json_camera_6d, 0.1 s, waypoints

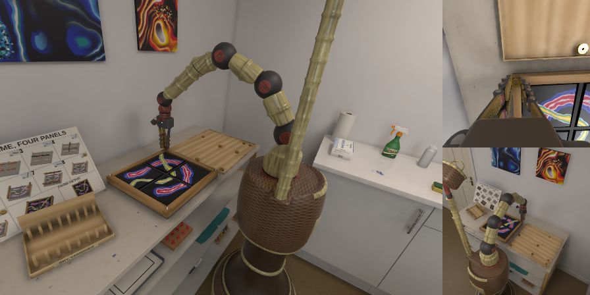R -334 -15 1256, -10 89 45, 85 31 -42, 19. Base. Camera 1515, 10 -89 -45
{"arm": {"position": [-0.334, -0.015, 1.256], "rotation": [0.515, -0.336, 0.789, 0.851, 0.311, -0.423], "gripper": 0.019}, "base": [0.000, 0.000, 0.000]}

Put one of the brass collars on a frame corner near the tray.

{"arm": {"position": [-0.334, -0.011, 1.257], "rotation": [0.521, -0.323, 0.790, 0.848, 0.307, -0.433], "gripper": 0.010}, "base": [0.000, 0.000, 0.000]}
